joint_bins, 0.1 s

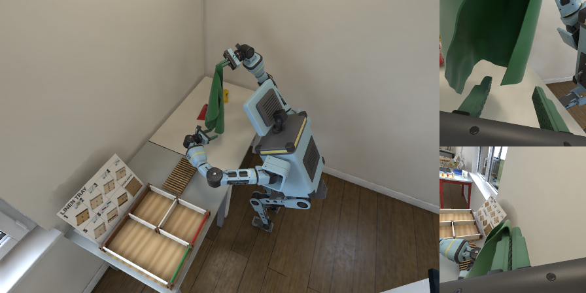R joints 159 12 -50 49 102 -67 -37, 586 -10 1428, 49 85 -18, 80 -35 49, 2. L joints 120 36 -80 71 -23 80 -82, 561 87 960, -38 -89 -26, -92 39 0, 60. Torso joints 276. Base. Camera 46 1110 2191, 26 -59 -77, -89 -45 4

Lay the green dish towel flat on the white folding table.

128 128 128 128 128 128 128 0 127 127 128 131 127 125 129 140 128 128 128 128
